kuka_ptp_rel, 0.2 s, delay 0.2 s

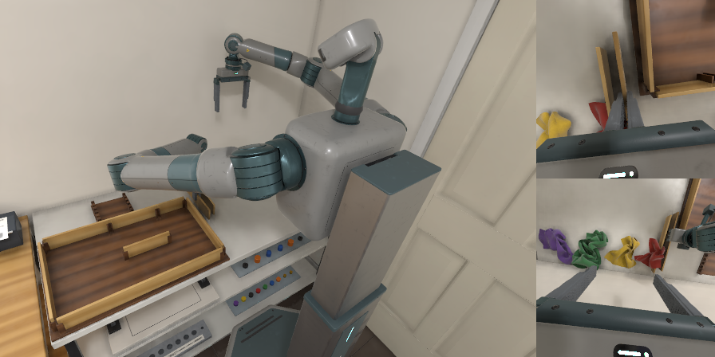R joints 99 16 -85 68 -85 100 -127, 718 -81 371, 0 0 -100, 0 100 0, 128. L joints 66 30 -86 93 68 -83 64, 601 143 31, -1 1 -100, 0 100 1, 7. Torso joints 798. Base. Camera -352 576 855, 63 -55 -56, -59 -80 12

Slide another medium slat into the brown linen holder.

L: PTP_REL {A1 1.24, A2 0.66, A3 0.81, A4 1.46, A5 1.22, A6 -1.57, A7 0.37}
L: GRIP(0.0)
